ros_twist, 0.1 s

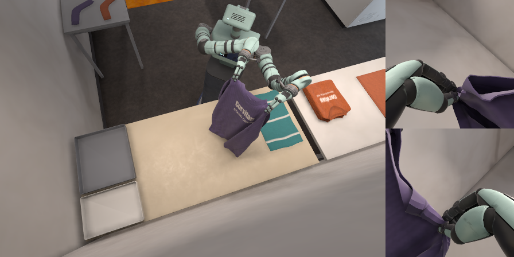R 513 127 615, 71 -7 -71, 70 -6 71, 0, tips 15 37 103, 19 48 106, 5 44 104. L 653 329 670, 67 -24 -71, -66 24 -71, 0, tips 15 -43 102, 19 -50 107, 7 -43 104. Base. Camera 1140 145 1430, -32 -12 -94, -41 91 3

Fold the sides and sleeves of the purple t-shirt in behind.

right_twist: {linear: {x: 0.002, y: -0.038, z: 0.005}, angular: {x: 0.00, y: 0.00, z: 0.00}}
right_gripper: {position: 0.000}
right_thumb: {thumb_x: 0.000, thumb_y: 0.000, thumb_z: 0.000}
right_index: {index_x: 0.000, index_y: 0.000, index_z: 0.000}
right_middle: {middle_x: 0.000, middle_y: 0.000, middle_z: 0.000}
left_twist: {linear: {x: 0.006, y: -0.029, z: -0.050}, angular: {x: 0.00, y: 0.00, z: 0.00}}
left_gripper: {position: 0.000}
left_thumb: {thumb_x: 0.000, thumb_y: 0.000, thumb_z: 0.000}
left_index: {index_x: 0.000, index_y: 0.000, index_z: 0.000}
left_middle: {middle_x: 0.000, middle_y: 0.000, middle_z: 0.000}
cmd_vel: {linear: {x: 0.000, y: 0.000}, angular: {z: 0.00}}
